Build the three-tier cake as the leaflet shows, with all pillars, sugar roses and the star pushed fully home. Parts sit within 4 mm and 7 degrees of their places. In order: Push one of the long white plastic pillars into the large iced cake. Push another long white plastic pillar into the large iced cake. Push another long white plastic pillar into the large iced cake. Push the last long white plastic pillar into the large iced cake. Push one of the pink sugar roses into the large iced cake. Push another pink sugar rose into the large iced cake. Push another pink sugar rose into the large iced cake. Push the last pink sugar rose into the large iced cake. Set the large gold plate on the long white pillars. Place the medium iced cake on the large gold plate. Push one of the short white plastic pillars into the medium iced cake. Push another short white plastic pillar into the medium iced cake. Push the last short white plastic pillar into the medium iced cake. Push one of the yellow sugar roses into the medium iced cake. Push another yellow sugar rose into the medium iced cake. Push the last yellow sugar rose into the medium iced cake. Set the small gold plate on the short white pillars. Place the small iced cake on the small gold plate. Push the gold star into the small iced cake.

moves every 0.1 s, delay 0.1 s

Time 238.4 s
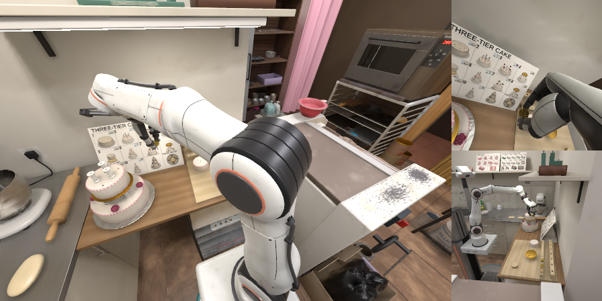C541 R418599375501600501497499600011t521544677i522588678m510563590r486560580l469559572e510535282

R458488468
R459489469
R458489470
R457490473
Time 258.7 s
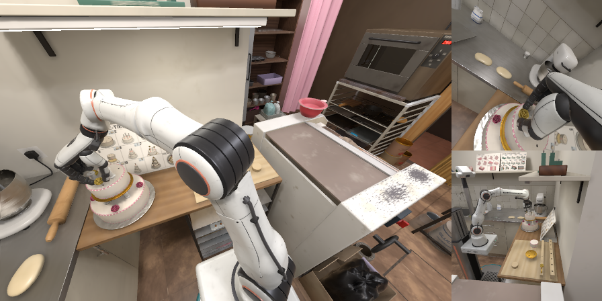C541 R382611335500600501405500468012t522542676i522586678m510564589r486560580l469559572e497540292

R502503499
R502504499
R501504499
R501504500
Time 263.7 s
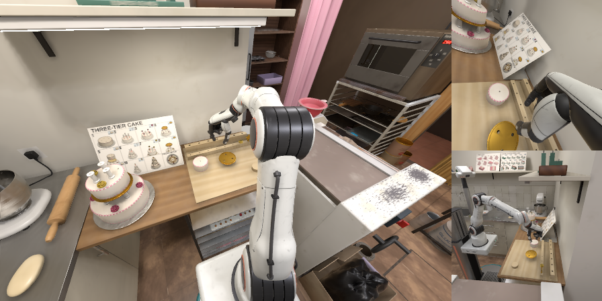C541 R495629422500600499410500544026t521534677i522600678m509562605r486557594l470556585e527544314

R537513537501509500500
R536513535501508500500
R536513536502508499500
R533515534502508499500
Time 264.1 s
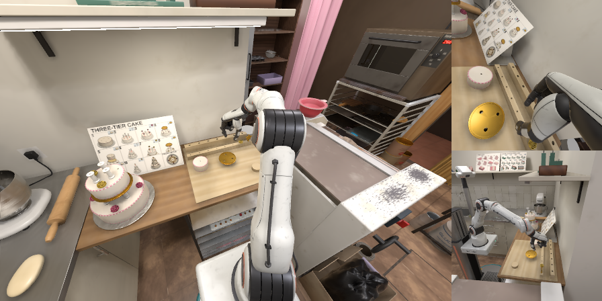C541 R511635439499600499416500555026t521534677i522600678m509562605r486557594l470556585e533553326

R529517528502508499500
R524518522501506499500
R518515516
R512514511502501500500
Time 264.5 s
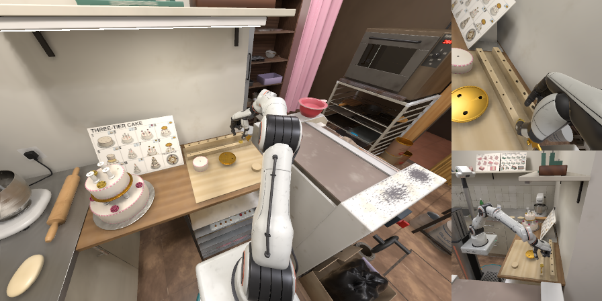C541 R523643450500600498422501563026t521534677i522600678m509562605r486557594l470556585e537562335

R506511505
R502507501
hold
hold
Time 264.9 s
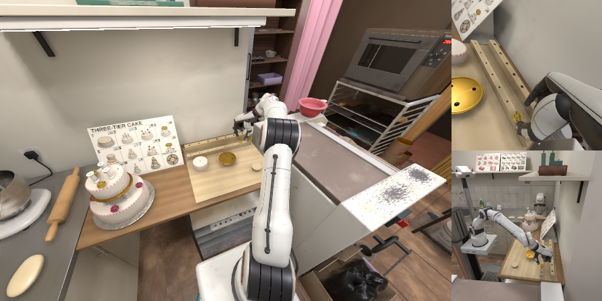C541 R526647453500600500422500563026t521534677i522600678m509562605r486557594l470556585e538563336

hold
hold
hold
R498499499
hold
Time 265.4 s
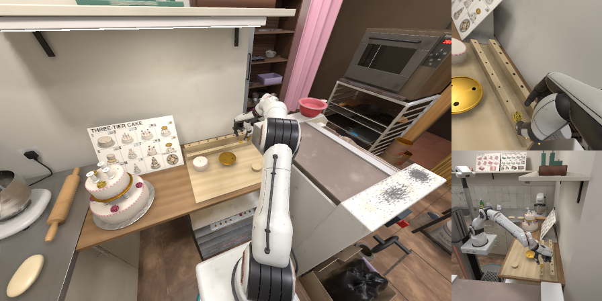C541 R526647453500600500422500563026t521534677i522600678m509562605r486557594l470556585e538563336

hold
hold
R500504498
R500511498
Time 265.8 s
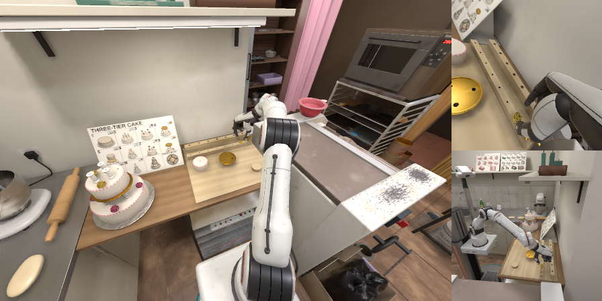C541 R525647453500600500422500563026t521534677i522600678m509562605r486557594l470556585e538563336

R500517498
R499519498
R499515498
R500509499
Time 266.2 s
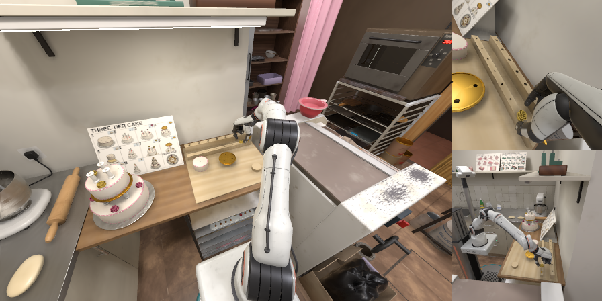C541 R525655453500600500422500563026t521534677i522600678m509562605r486557594l470556585e538564337

R500504499
hold
hold
hold
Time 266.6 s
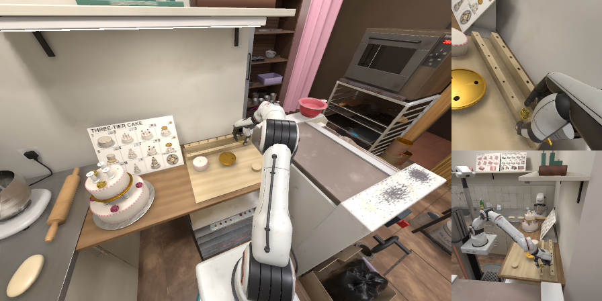C541 R525657453500600500422500563026t521534677i522600678m509562605r486557594l470556585e538565338

Rt500505500i500496500
hold
Ri500496500
Rt500504500i500496500
Ri500496500
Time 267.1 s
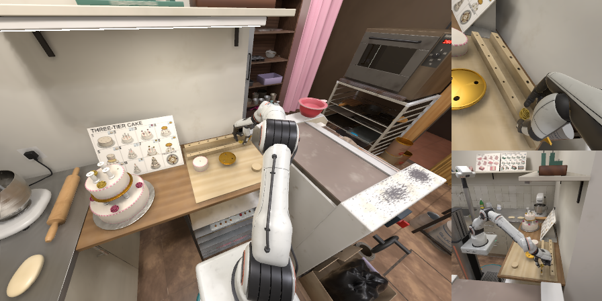C541 R525657453500600500422500563018t522539677i522595678m509562605r486557594l470556585e538565338

Rt500504500i500495500
Rt500504500i500495500
Rt500504500i500495500
Rt500499500i500495500
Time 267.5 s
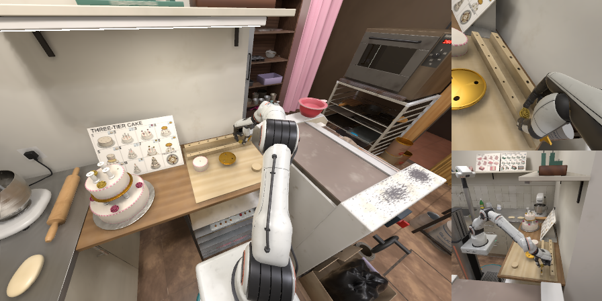C541 R525657453500600500422500563012t522543677i522590678m509562605r486557594l470556585e538565338

Rt500501499i500498499
Rt500506498i500495498m500500498r500501498l500500498
Rt500509498i500495498m500499495r500500496l501500496
Rm500500495r500500496
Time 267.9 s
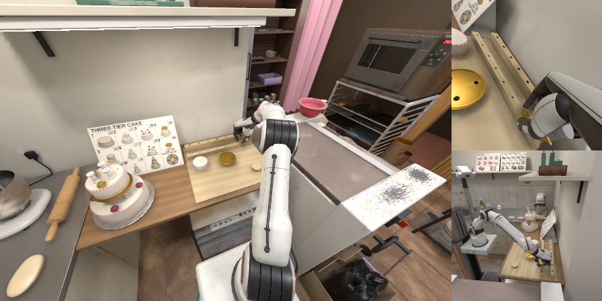C541 R525657453500600500422500563011t521543676i522588678m509562603r486557592l470556583e538565338

Rm500500495r500500496l501501496
R500495500i501495499m500500495r500500496l501501496
R501488500i501494499r500500496
R501480500m500500496r500501496l500501497
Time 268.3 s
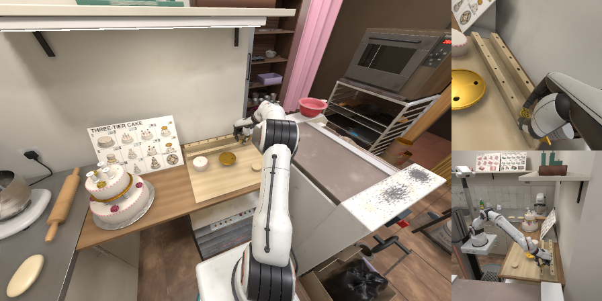C541 R525655453500600500422500563010t521544676i522588678m509562597r486557587l470557578e538564337

R500473500m500500496r499501496l500501497
R494470496m500500496r499501496l500501497
R483471488m500500496r499501497l500501497
R473473481
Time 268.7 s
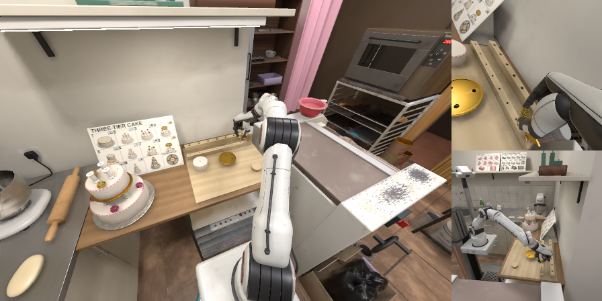C541 R522643451500600500422499563010t521544676i522588678m509562592r486558582l470558574e536560333

R465475475m500501497r500502498l500501498
R459476471
R459477470
R459478470499499500500t501507499m500501500r499502499
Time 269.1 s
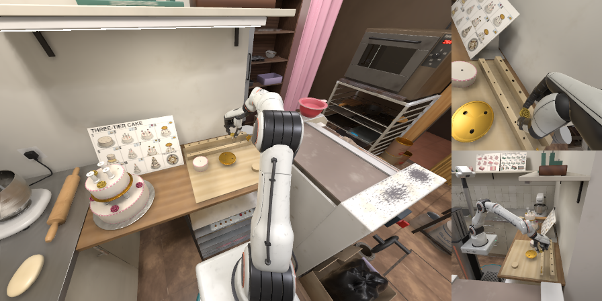C541 R506633440500600501423500563011t521544676i522588678m509563589r486560580l469559572e529549321

R459478472
R460478474
R458477472
R458478472
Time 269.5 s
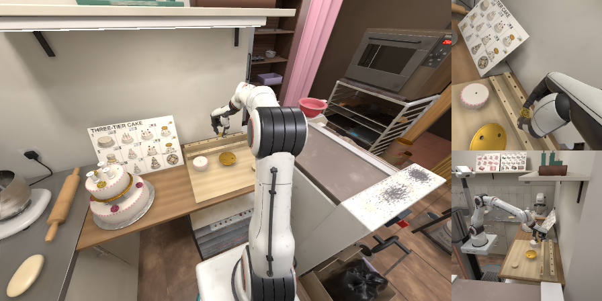C541 R487624428500600501422500563011t521544677i522589678m509564589r485561579l469559572e524541309

R460481472
R460483471
R461484471
R461484470
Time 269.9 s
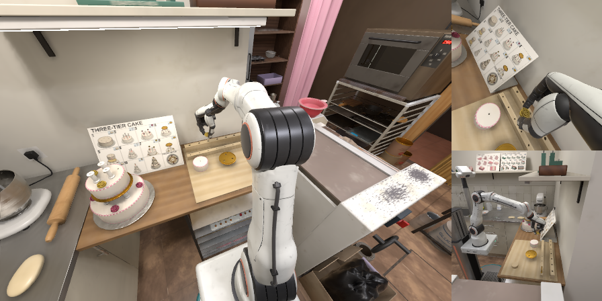C541 R470616416501600500422500563011t521544677i522589678m509564589r485561579l469559572e521537299

R459485469
R458485469
R459485471
R458484471500499501500
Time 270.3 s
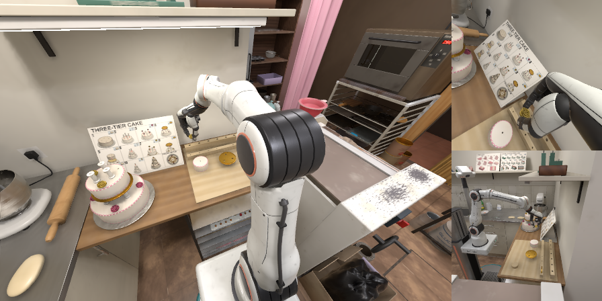C541 R451610403501600500422500563011t521544677i522589678m509564589r485561579l469559572e519535290

R459485470
R459486468
R459486468
R460488470
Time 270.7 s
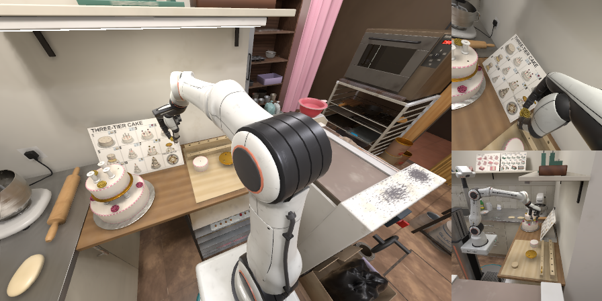C541 R433604389501600500422500562011t521544677i522589678m509564589r485561579l469559572e517534285

R458489471
R457489471
R457490471
R458491471500499501500
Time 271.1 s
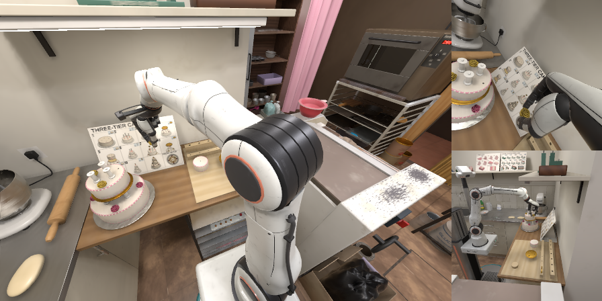C541 R414600376501600501422500562011t521544677i522589678m509564589r485561579l469559572e514534284

R458493471
R460495472
R462498473
R467502477
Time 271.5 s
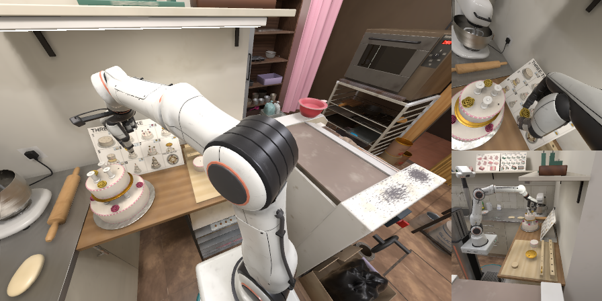C541 R395598364501600500421500562011t521544677i522589678m509564589r485561579l469559572e507536285

R472507481
R480512486
R488515491
R495513495
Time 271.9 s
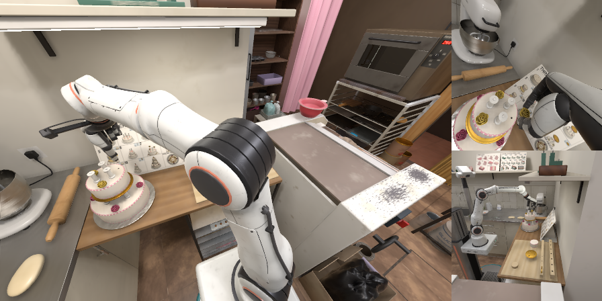C541 R385603358501600500421500562011t521544677i522589678m509564589r485561579l469559572e502537286

R500510499
R502505500
hold
hold
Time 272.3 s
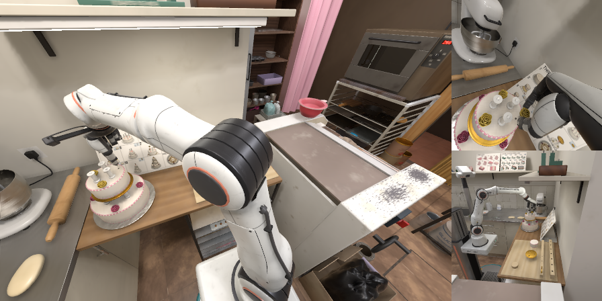C541 R385606358500600500421500562011t521544677i522589678m509564589r485561579l469559572e502537286

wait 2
R502499500
R504499500
hold
R502499500
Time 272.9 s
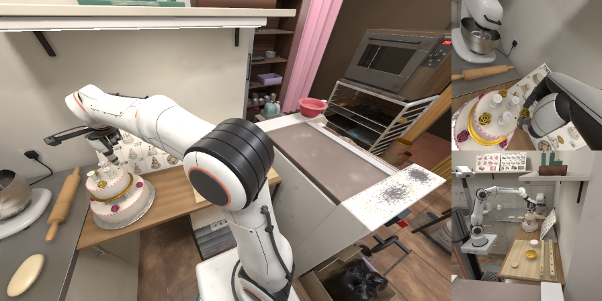C541 R385606358500600500421500562011t521544677i522589678m509564589r485561579l469559572e503537286

Rt502506498
hold
R501499498
R501500497
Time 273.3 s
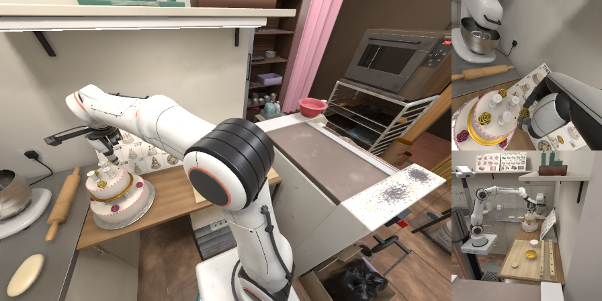C541 R385606358500600500421500562011t523544676i522589678m509564589r485561579l469559572e502537286

R501502496
R501503496501500501500
R502503497
R502502498
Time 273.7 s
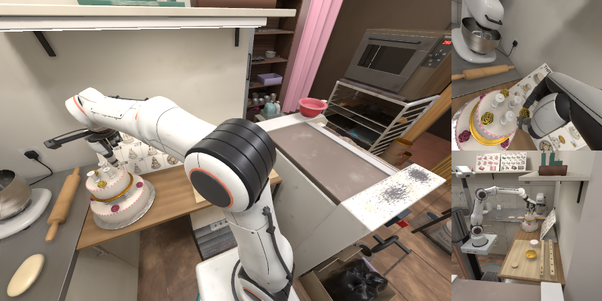C541 R385608356499600501421499562011t523544676i522589678m509564589r485561579l469559572e503537285

R501502500
R501502501
R501502501
R502503500
